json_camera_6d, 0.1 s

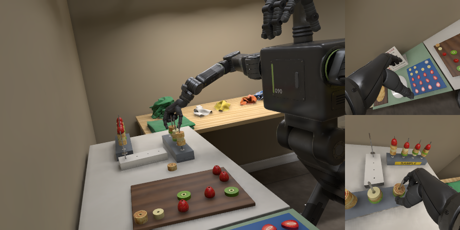R 1 55 1358, 0 99 -13, -94 4 34, 28, tips 15 17 124, 15 77 125, 6 44 71, -10 42 61, -21 39 56. L 231 -166 537, 13 96 23, 92 -20 33, 96, tips 15 12 123, 21 -106 124, 4 -106 125, -13 -107 122, -28 -104 102. Base. Camera 480, -13 -96 -23
{"right": {"position": [0.001, 0.055, 1.358], "rotation": [-0.338, -0.117, -0.934, -0.941, 0.045, 0.335], "gripper": 0.028, "thumb": [0.015, 0.017, 0.124], "index": [0.015, 0.077, 0.125], "middle": [0.006, 0.044, 0.071], "ring": [-0.010, 0.042, 0.061], "little": [-0.021, 0.039, 0.056]}, "left": {"position": [0.231, -0.166, 0.537], "rotation": [-0.361, -0.169, 0.917, 0.923, -0.204, 0.326], "gripper": 0.096, "thumb": [0.015, 0.012, 0.123], "index": [0.021, -0.106, 0.124], "middle": [0.004, -0.106, 0.125], "ring": [-0.013, -0.107, 0.122], "little": [-0.028, -0.104, 0.102]}, "base": [0.000, 0.000, 0.000]}

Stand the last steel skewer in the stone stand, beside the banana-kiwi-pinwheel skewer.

{"right": {"position": [0.000, 0.048, 1.356], "rotation": [-0.338, -0.117, -0.934, -0.941, 0.045, 0.335], "gripper": 0.028, "thumb": [0.015, 0.017, 0.124], "index": [0.015, 0.076, 0.125], "middle": [0.006, 0.044, 0.073], "ring": [-0.010, 0.042, 0.063], "little": [-0.021, 0.039, 0.058]}, "left": {"position": [0.231, -0.166, 0.537], "rotation": [-0.361, -0.170, 0.917, 0.923, -0.205, 0.326], "gripper": 0.096, "thumb": [0.015, 0.012, 0.123], "index": [0.021, -0.106, 0.124], "middle": [0.004, -0.106, 0.125], "ring": [-0.013, -0.107, 0.122], "little": [-0.028, -0.104, 0.102]}, "base": [0.000, 0.000, 0.000]}
